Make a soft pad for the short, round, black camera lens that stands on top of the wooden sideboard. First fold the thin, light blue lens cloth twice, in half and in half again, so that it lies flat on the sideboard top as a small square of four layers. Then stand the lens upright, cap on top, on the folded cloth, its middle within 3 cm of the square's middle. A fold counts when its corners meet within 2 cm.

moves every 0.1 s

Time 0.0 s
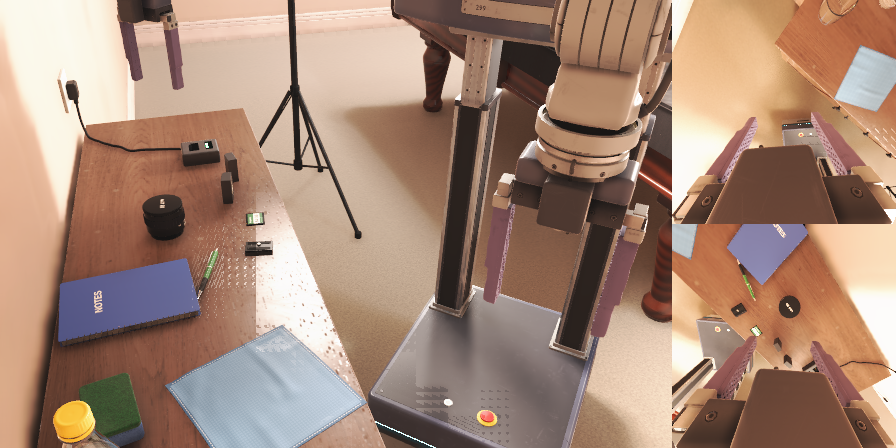C533 R424587496500600500413500548080e448525506 L545587350500600500413500548080e557525372

R501499500500500500460 L501499500500500500460
R503499494500498500460 L497499502500504500460
R507499485500494500460 L491499505500509500460
R513499471500489500460 L482499509500518500460
R519499459500484500460 L474499512500526500460
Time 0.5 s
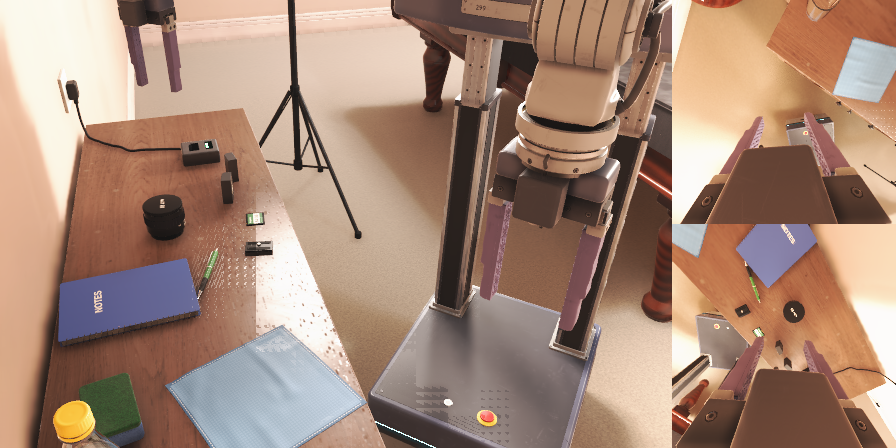C533 R427587489500600500408500540054e449525502 L540587352500600500421500561055e554525373

R523499450500481500500 L468499515500532500500
R524499447500480500500 L466499516500533500500
R523499447500480500500 L467499516500533500500
R524499447499480500500 L467499516500534500500
R523499448499480500500 L467499516500533501500
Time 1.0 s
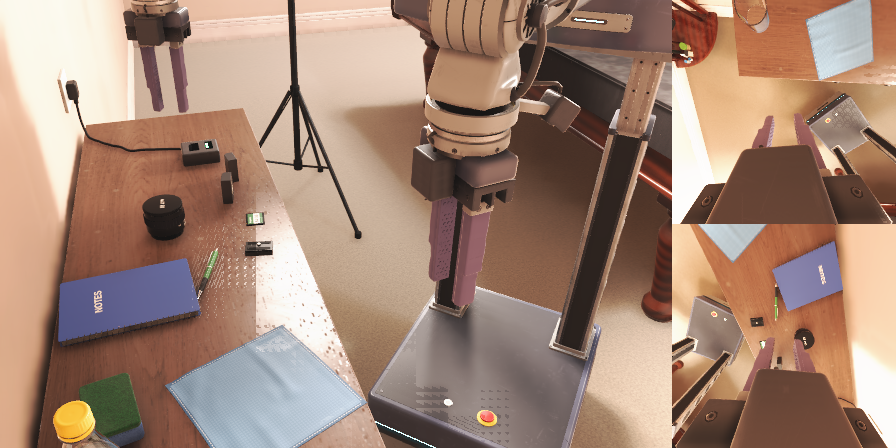C533 R437587467500600501401500512028e458525481 L526587359501600500459500591029e540525379

R524499447499480500500 L466499516500533501500
R524499447500480500500 L466499516500533500500
R524499447500480500500 L466499516500534500500
R523499448500480500500 L467499516500533500500
R523499447499480500500 L467499517500533501500
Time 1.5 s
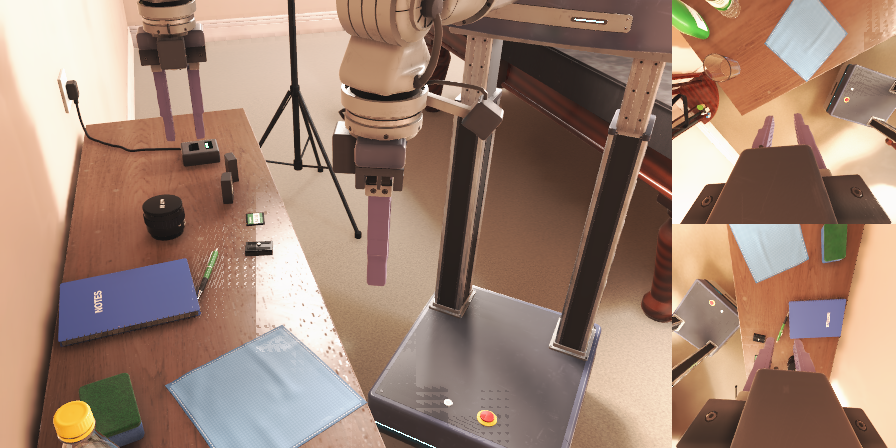C533 R448587442500600501402500479028e466525459 L510587366500600500512500599029e526525385

R524499448499480500500 L467499516500533500500
R524499447499480500500 L467499516500534500500
R524499447500480500500 L467499516500534500500
R524499447500480499500 L466499517500534500500
R521499454500482499500 L470499515500530500500
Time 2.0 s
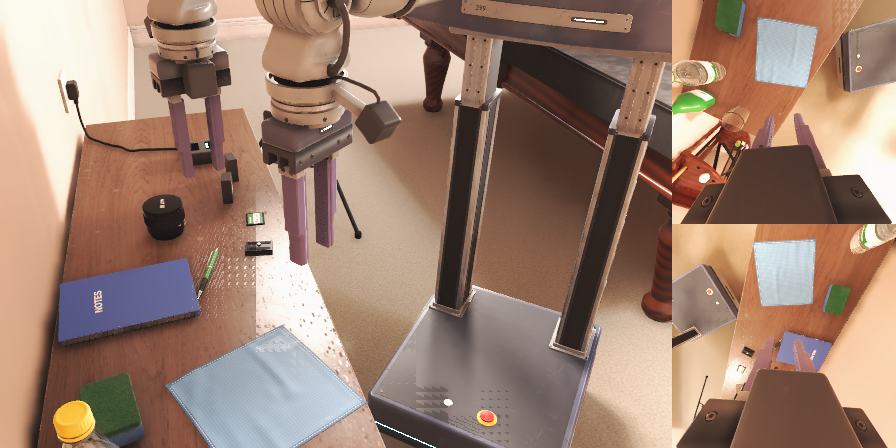C533 R460587415500600500416500446028e474525437 L492587374500600500566500575029e512525391

R517499464500486500500 L477499511500523500500
R511499478499491500500 L487499507500514501500
R506498489 L494498504500507501500
hold
R501498501500500500500
hold
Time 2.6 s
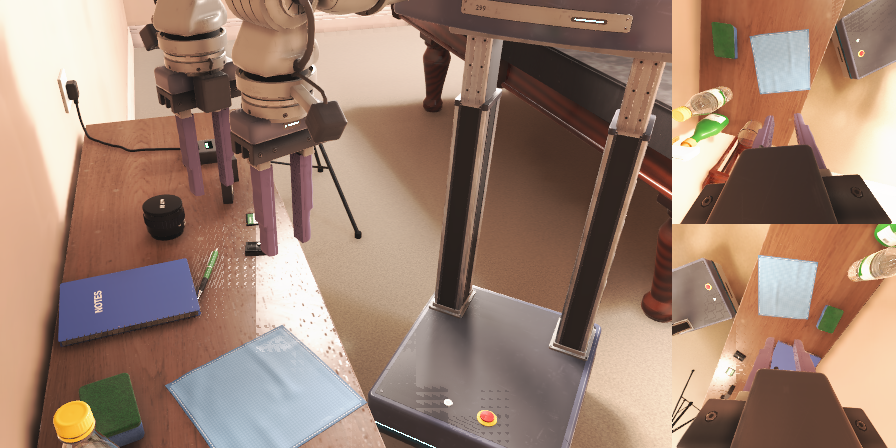C533 R463587407500600500422500437028e477525428 L487587377500600500578500562029e506525394

R501499501 L501499500
R501501501 L501501501
R500505500e500507500 L501505501e500507499
R500511501e500512500 L501511501e500512499
R500516500e500517500 L501516500e500517499
R501521501e501522501 L501521500e499522499
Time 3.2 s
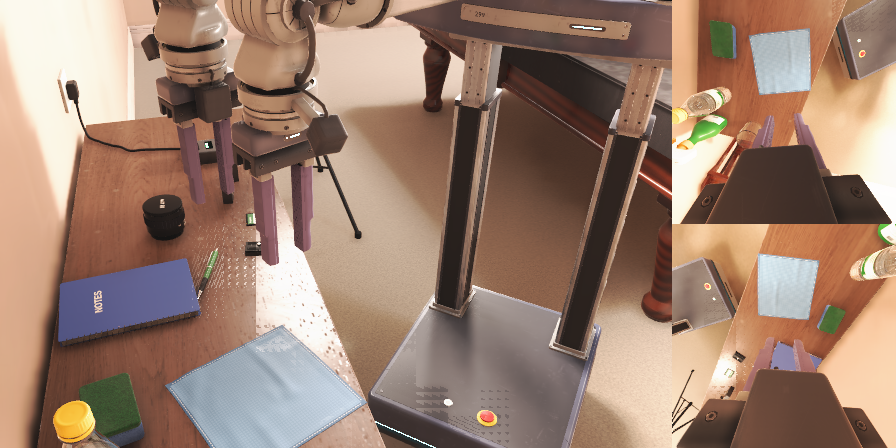C533 R463591407500600500422500437028e477528428 L487591377500600500578500562029e506528394

R501525500e501524500 L501525500e499524499
R501529501e501526500 L501529501e499526499
R501532501e500526500 L501532501e499526499
R501530501e500526500 L501530501e499526499
R501531500e500526500 L501531501e499526499
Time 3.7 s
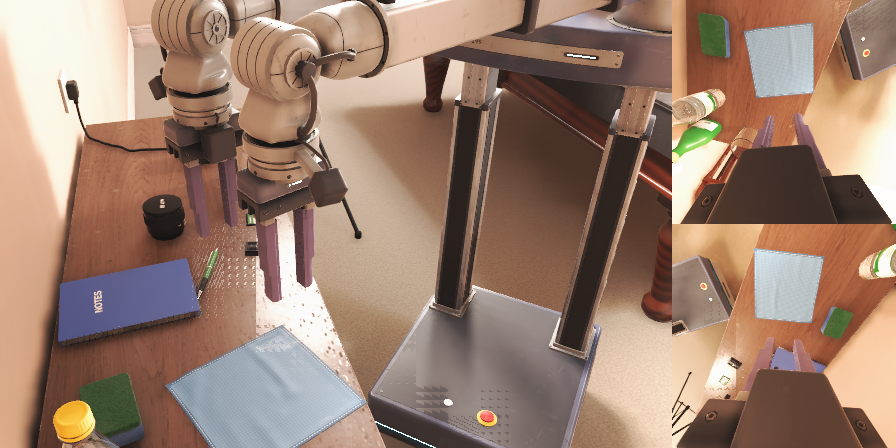C533 R463603407500600500422500437028e477541428 L487603377500600500578500562029e506541394

R501531500e500526500 L501531500e499526499
R501532500e500526500 L501532500e499526499
R501531501e500525500 L500531500e499525499
R501531501e500526500 L501531501e499526499
R501532501e500526500 L501532501e499526499
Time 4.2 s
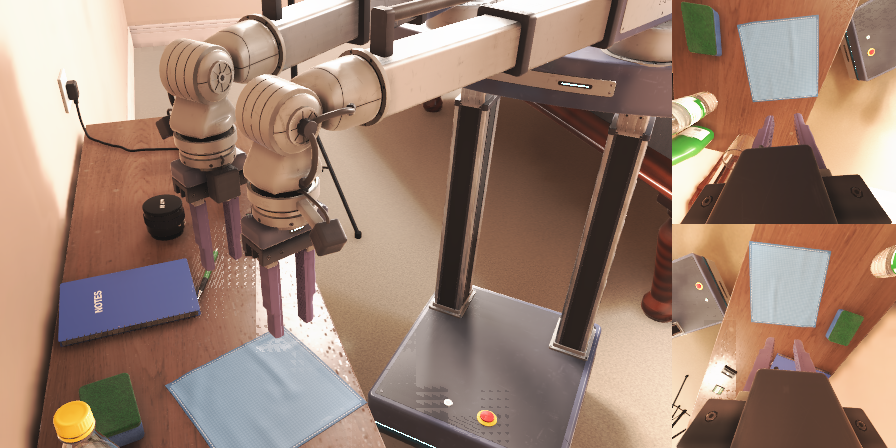C533 R463616407500600500422500437028e477553428 L487616376500600500578500562029e506553394

R500531501e500526500 L501531501e500526500
R500531500e500526500 L500532500e499526499
R500531500e500526500 L500531500e499526499
R501531500e500526500 L501531501e499526499
R501530501e501526501 L501530501e500526500
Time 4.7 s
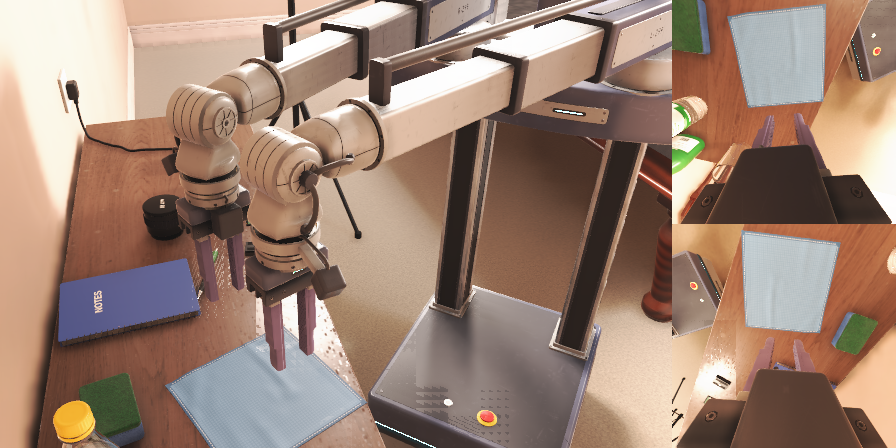C533 R463628407500600500422500437028e477566428 L487628376500600500578500562029e506566394

R501531501e501526501 L501531501e500526499
R501531501e501526500 L501532500e499526499
R501531500e500526500 L501531500e499526499
R501530500e500525500 L501530500e499525499
R501530500e500526500 L501530501e499526499
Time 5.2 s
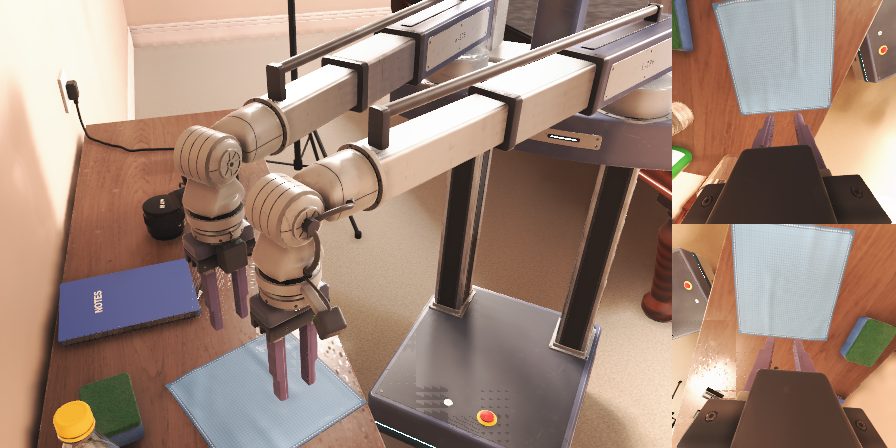C533 R463641407500600500422500437028e477578428 L487641376500600500578500562029e506578394

R501530501e500526500 L500530501e499526499
R501530501e500526501 L500530501e499526499
R500528501e500526500 L500528500e499526499
R500523500e500525500 L501523500e500525499
R500518500e500519500 L501518500e500519499
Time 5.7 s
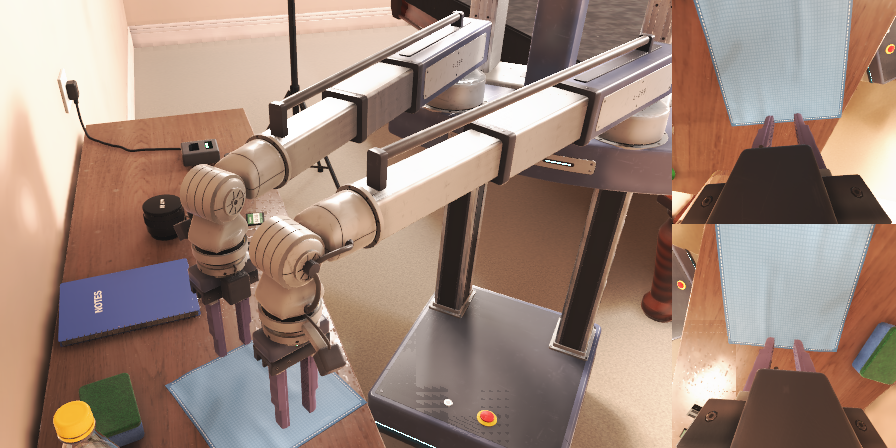C533 R463653407500600500422500437028e477590428 L487653376500600500578500562029e506590394

R501510500e500511500 L501510501e500511499
hold
R501499501
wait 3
L501499500
R501500500 L501500500
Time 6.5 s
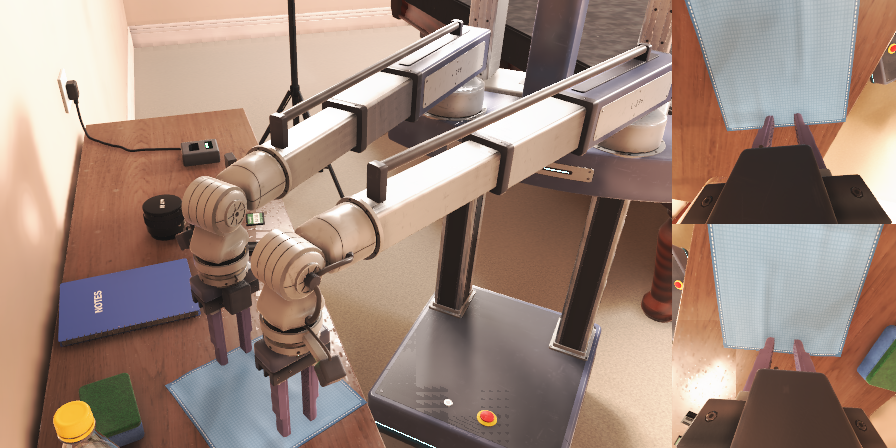C533 R463656407500600500422500437028e477593428 L487656377500600500578500562029e506593394

R501501500 L501501500
R501503500 L500503500
R500503501 L500503500
R500503501 L500503501
R500503501 L501503501
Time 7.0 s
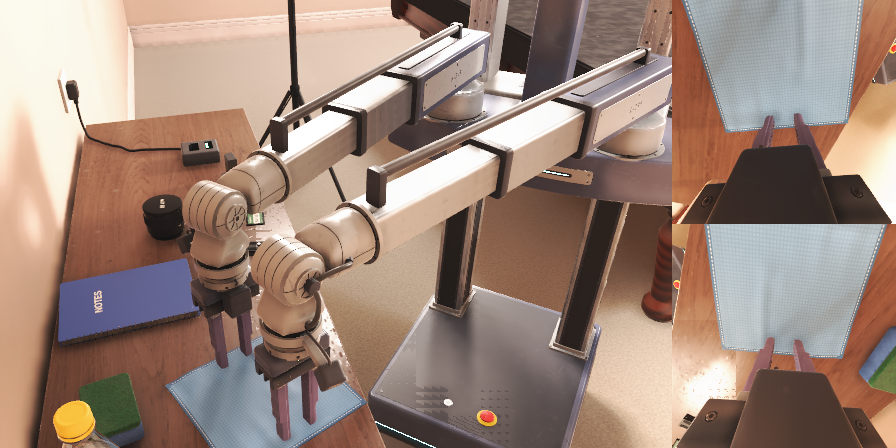C533 R463658407500600500422500437028e477595428 L487658376500600500578500562029e506595394

R501504500 L501504501
R501504500 L501504500
R501503500 L501503500
R501502501 L501502500
R501501501 L501501500500500500497
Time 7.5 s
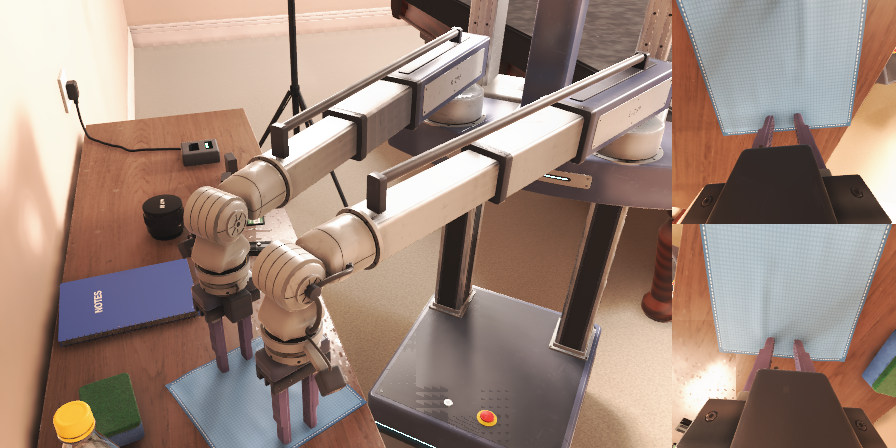C533 R463660407500600500422500437028e477597428 L487660377500600500578500562028e506597394

R500499500 L500499500500500500490
L500499500500500500490
L500499500500500500505
L500499500500500500509
hold
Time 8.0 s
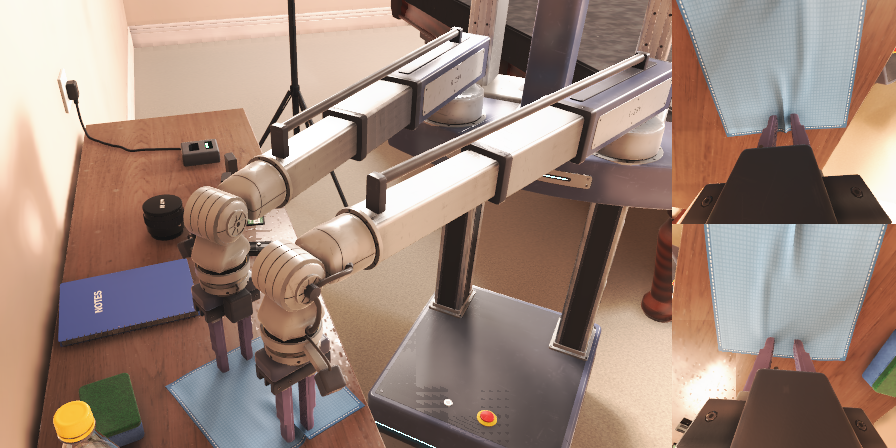C533 R463660407500600500422500437028e477597427 L487660377500600500578500562018e506597394

R500499500500500500495
L501499500500500500503
R500499501500500500490 L501499500500500500490
L501499500500500500493
R500499500500500500492 L500499500500500500491
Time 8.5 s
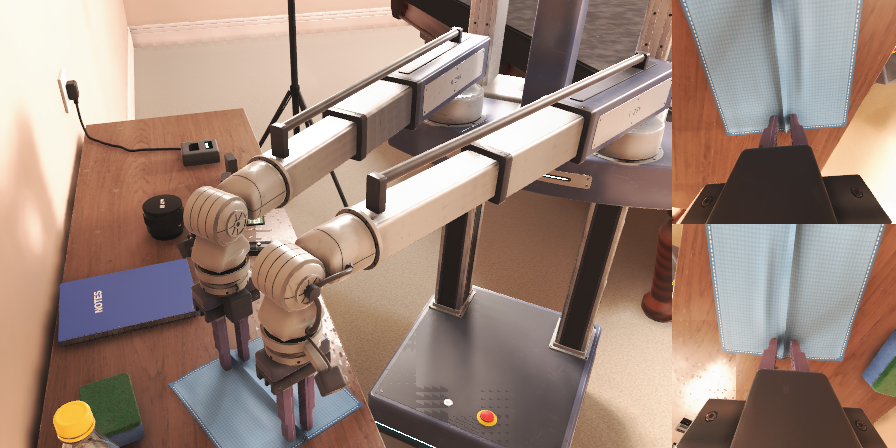C533 R463660407500600500422500437018e477597428 L487660377500600500578500562016e506597394

hold
R500499500500500500497
L501499500500500501497
R501499500500500500495 L500499500500500501495
hold
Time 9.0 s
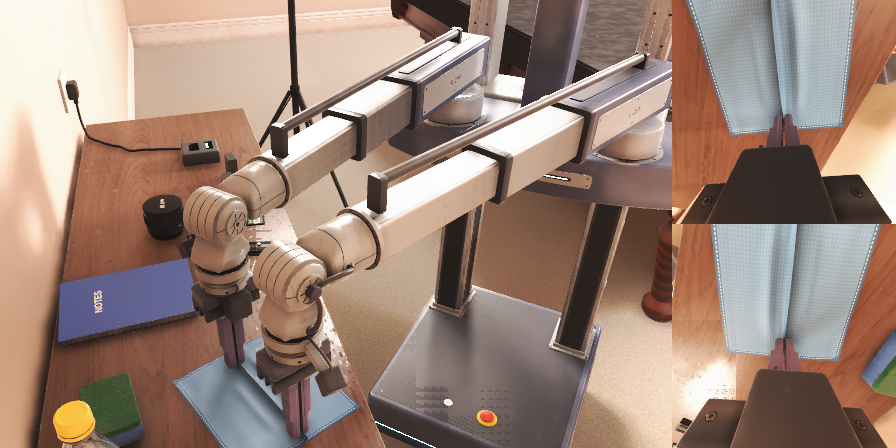C533 R463660407500600500422500437002e477597428 L487660377500600500578500562002e506597394

R500499500 L500499499
hold
L500499500
R501499500
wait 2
R500499500497500503500 L500499500497500503500
R500499500494500507500 L500499500494500507500
R501497500491500512500 L500497500491500511500
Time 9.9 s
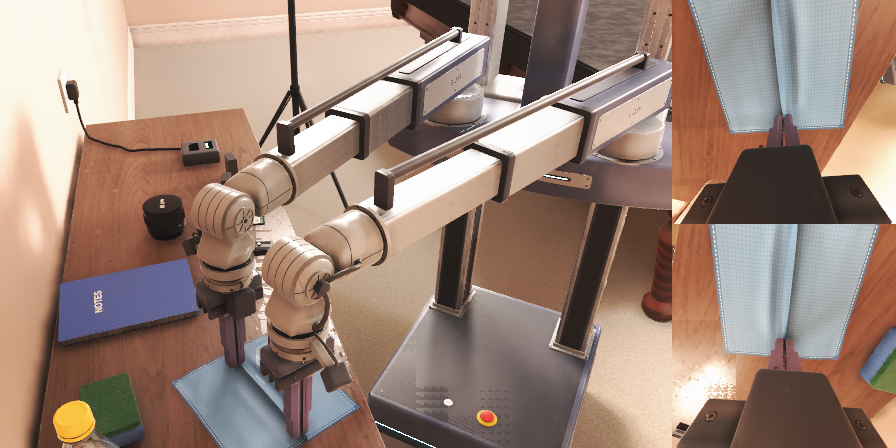C533 R463660407495600496422493438002e479597429 L487660377495600495578507562002e508597396

R500494500489500515500 L500494500489500514500
R498491498487500516500 L498491499488500516500
R496487497487500516500 L496487497487500517500
R494485495487500516500 L494485495487500516500
R492482493487500516500 L491482493487500516500
